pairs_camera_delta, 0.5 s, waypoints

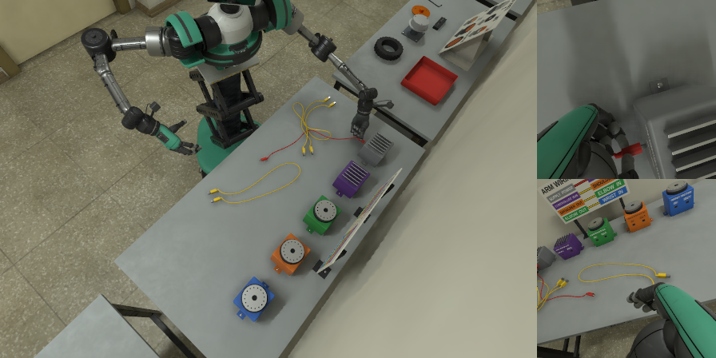R -301 -171 1182, 55 -25 80, 47 88 -5, 96, tips 15 -12 123, 21 106 124, 4 106 125, -13 107 122, -28 104 102. L 430 -175 1425, -19 98 7, -22 3 -98, 1, tips 18 -34 106, 19 -56 108, 7 -45 63, -10 -43 56, -22 -41 51. Base. Camera 1207, 9 -43 -90

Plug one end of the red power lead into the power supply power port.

R: position x=+0 y=+0 z=+0 rotation rx=+0.0 ry=-0.1 rz=+0.0 thumb thumb_x=+0 thumb_y=+0 thumb_z=+0 | L: position x=+5 y=+3 z=-2 rotation rx=+0.0 ry=+0.1 rz=-0.2 grip=-1 thumb thumb_x=+1 thumb_y=-8 thumb_z=-4 index index_x=+2 index_y=+9 index_z=-6 middle middle_x=+0 middle_y=+0 middle_z=+1 ring ring_x=+0 ring_y=+1 ring_z=+0 little little_x=+0 little_y=+0 little_z=+0 | base forward=+0 left=+0 turn_left=+0.0
